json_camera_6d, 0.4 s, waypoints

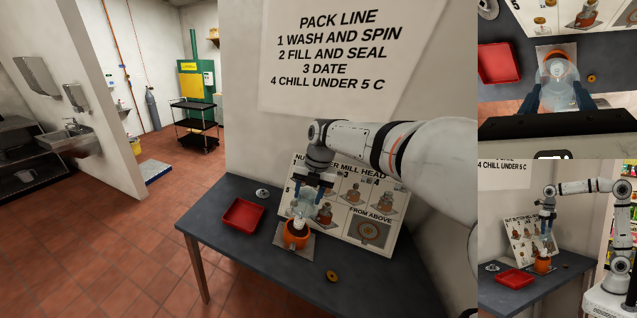R 225 125 526, 0 86 50, 89 23 -40, 54. Base. Camera 609, 0 -86 -51
{"arm": {"position": [0.225, 0.125, 0.526], "rotation": [0.461, -0.447, 0.767, 0.888, 0.234, -0.397], "gripper": 0.054}, "base": [0.000, 0.000, 0.000]}

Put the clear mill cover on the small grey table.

{"arm": {"position": [0.347, 0.181, 0.474], "rotation": [0.461, -0.447, 0.767, 0.888, 0.234, -0.397], "gripper": 0.048}, "base": [0.000, 0.000, 0.000]}
